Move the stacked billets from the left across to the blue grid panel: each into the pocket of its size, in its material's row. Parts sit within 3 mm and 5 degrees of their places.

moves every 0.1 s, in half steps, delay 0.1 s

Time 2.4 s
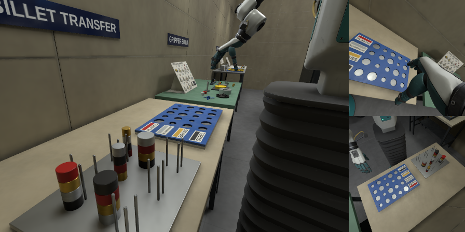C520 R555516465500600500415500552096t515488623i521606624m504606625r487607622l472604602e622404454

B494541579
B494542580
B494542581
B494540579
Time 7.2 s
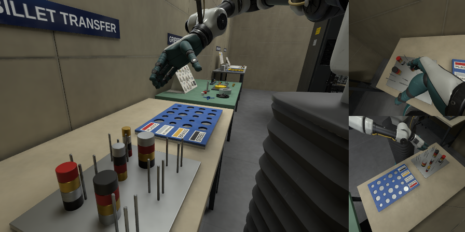C520 R501511361495553416409532526096t515488623i521606624m504606625r487607622l472604602e578450446

R488472479454518493500
R486470483452518495500
R484468487452518495500
R481466492449518494500e539604497
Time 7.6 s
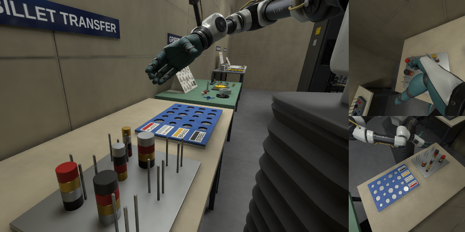C520 R498505358485524404413543525096t515488623i521606624m504606625r487607622l472604602e584468448

R480466498449518494500e538604490
R480468503448520493500e539608484
R479466509448520493500
R480472513448520493500
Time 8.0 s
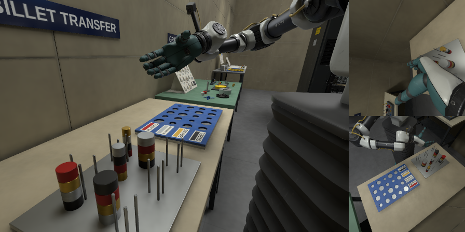C520 R494497359473491404418555518096t515488623i521606624m504606625r487607622l472604602e591487446

R481476521447520494500
R480480526445520492500
R480486529445520492500
R481490533445520492500
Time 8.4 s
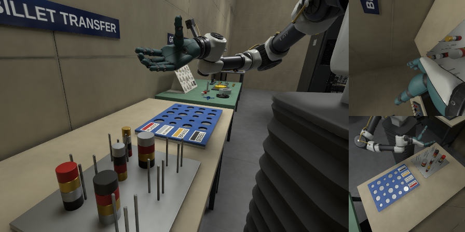C520 R490492366459460418423563507096t515488623i521606624m504606625r487607622l472604602e598506438

R480496536443520492500
R483504539444520491500
R484510541444520491500
R486518540443518489500
